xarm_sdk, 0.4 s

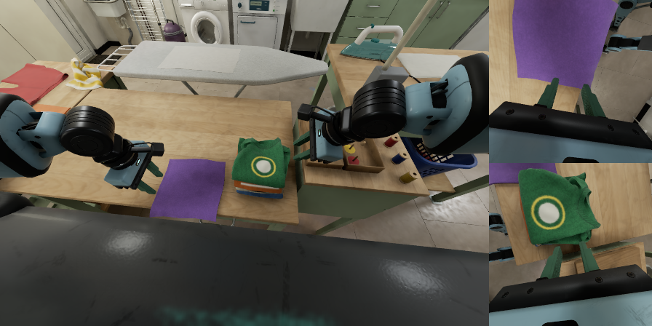R 463 -117 958, 26 34 -90, 96 0 28, 34. L 352 288 898, 0 -10 -99, -100 0 0, 44. Base. Head 6 57. Camera 171 7 1326, 54 5 -84, 10 -100 0
right.set_servo_cartesian([463.1, -117.4, 958.4, 162.9, -19.1, 96.0])
right.set_gripper_position(263)
left.set_servo_cartesian([352.3, 288.1, 897.9, -179.9, -6.0, -89.8])
left.set_gripper_position(342)
base.move(0.0, 0.0, 0.0)
head.move(5.7, 57.3)

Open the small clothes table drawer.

right.set_servo_cartesian([463.1, -117.8, 958.3, 162.9, -19.2, 96.0])
left.set_servo_cartesian([368.8, 273.0, 897.9, -179.9, -6.0, -89.8])
base.move(-16.0, 13.3, 0.0)
